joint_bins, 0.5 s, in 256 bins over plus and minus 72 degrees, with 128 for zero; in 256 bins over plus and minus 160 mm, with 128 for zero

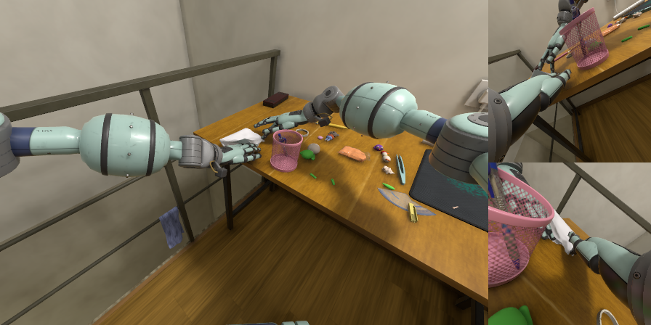R joints 91 30 -100 53 -46 50 124, 717 -159 739, 8 16 -98, 46 87 18, 12, tips 55 104 74, 24 109 123, 4 153 102, -18 145 97. L joints 97 28 -114 99 44 -27 68, 599 -14 701, 15 -23 -96, -76 60 -26, 31, tips 55 -104 74, 27 -143 97, 5 -155 99, -17 -147 95. Torso joints 163. Camera 131 -4 1120, 78 -3 -63, -4 -100 0

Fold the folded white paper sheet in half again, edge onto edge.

128 129 128 128 128 128 127 20 128 128 128 127 124 129 128 128 128 128 128 128 128 128 128 128 128 128 128 79 128 128 128 128 128 128 128 128 128 128 128 128 128
